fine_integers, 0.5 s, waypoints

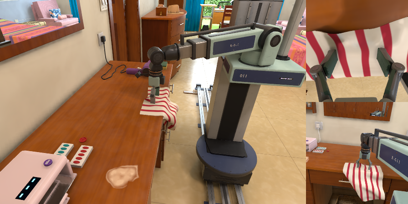R 258 -510 8, 0 -1 -100, -99 11 0, 77. Base. Camera 1110 -388 505, -85 -13 -52, -16 99 1
25790,-51004,813,20964,-23340,53,7678,0,0,0

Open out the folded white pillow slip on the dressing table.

25791,-48729,506,21068,-23349,27,7615,-19,-1,0
